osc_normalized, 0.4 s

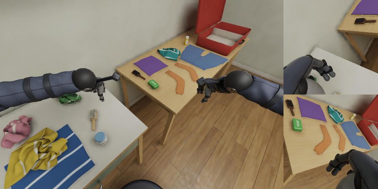R 522 -301 192, 0 1 -100, 100 -9 0, 43, tips 15 18 124, 24 76 125, 6 76 125, -10 40 66, -22 39 60. L 530 197 193, 0 0 -100, -97 -26 0, 43, tips 14 -18 124, 24 -76 126, 6 -76 125, -10 -40 66, -21 -39 60. Base. Head 0 49. Camera 128 -2 652, 66 0 -75, 0 -100 0

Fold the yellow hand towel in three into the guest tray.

[0.003, 0.008, -0.004, 0.000, 0.000, 0.000, 0.09, 0.000, 0.000, 0.000, 0.000, 0.000, 0.000, 0.000, 0.000, 0.000, 0.000, 0.000, 0.000, 0.000, 0.000, 0.000, -0.005, 0.006, 0.001, 0.000, 0.000, 0.000, 0.12, 0.000, 0.000, 0.000, 0.000, 0.000, 0.000, 0.000, 0.000, 0.000, 0.000, 0.000, 0.000, 0.000, 0.000, 0.000, 0.002, 0.000, 0.252, 0.000, 0.000]
